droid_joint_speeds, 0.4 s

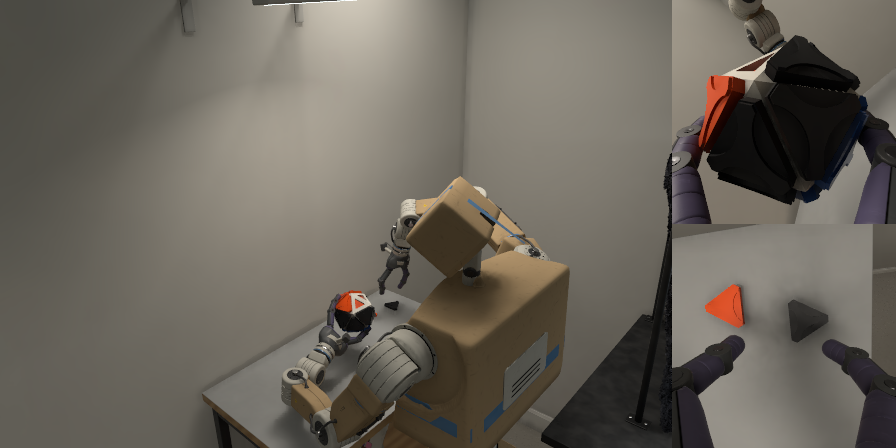R joints 112 34 -125 73 -59 17 -129, 539 -348 93, 23 6 -97, -15 -98 -10, 65, tips 0 -41 146, 0 40 146. L joints 31 -1 -13 65 -64 17 45, 456 -65 154, 20 -95 24, -58 -31 -75, 115, tips 0 65 148, 0 -67 148. Torso joints 467. Base. Camera -529 935 1020, 67 -64 -38, -71 -70 -5

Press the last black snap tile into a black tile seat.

[-0.23, -0.11, -0.17, -0.24, 0.20, -0.09, -0.40, 0.48, 0.000, 0.000, 0.000, 0.000, 0.000, 0.000, 0.00, -0.04, 0.09, 0.01, -0.07, -0.11, 0.39, 0.20, 0.000, 0.000, 0.000, 0.000, 0.000, 0.000, 0.000, 0.000, 0.000, 0.000]
